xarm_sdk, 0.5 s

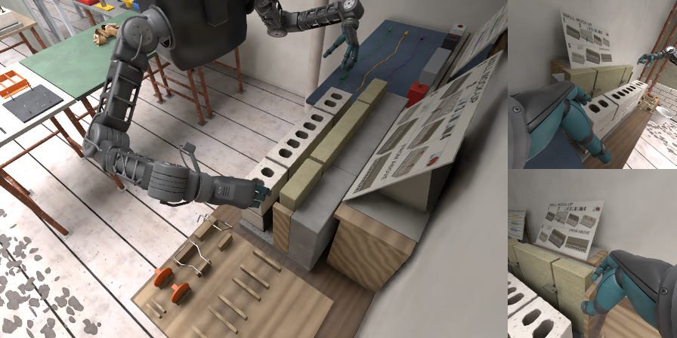R 582 -289 1080, -7 57 -82, 89 41 21, 30, tips 15 17 124, 15 79 125, 6 44 75, -10 41 66. L 323 370 1040, -13 -70 -70, -96 27 -9, 96, tips 15 12 123, 21 -106 124, 4 -106 125, -13 -107 122. Base. Camera 905 -542 1672, -50 39 -78, 67 74 -6
right.set_servo_cartesian([582.5, -289.3, 1080.4, 165.5, -32.4, 122.5])
right.set_gripper_position(262)
right.move_thumb(15.1, 16.6, 124.5)
right.move_index(15.1, 78.8, 125.4)
right.move_middle(6.3, 43.5, 74.5)
right.move_ring(-10.1, 40.5, 65.8)
left.set_servo_cartesian([323.1, 370.3, 1040.3, -172.8, -45.0, -111.1])
left.set_gripper_position(850)
left.move_thumb(15.1, 12.0, 123.1)
left.move_index(21.1, -105.7, 124.2)
left.move_middle(4.0, -106.2, 125.3)
left.move_ring(-12.5, -106.9, 121.5)
base.move(0.0, 0.0, 0.0)

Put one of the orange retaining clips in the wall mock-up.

right.set_servo_cartesian([520.8, -382.8, 1054.8, 160.2, -10.7, 140.9])
right.set_gripper_position(17)
right.move_thumb(16.0, 39.6, 120.0)
right.move_index(17.2, 52.9, 120.3)
right.move_middle(6.3, 43.5, 71.7)
right.move_ring(-10.2, 40.5, 63.8)
left.set_servo_cartesian([323.1, 370.3, 1040.2, -172.8, -44.9, -111.1])
left.move_thumb(15.0, 12.0, 123.1)
left.move_index(21.1, -105.6, 124.2)
base.move(0.0, -0.1, 0.0)
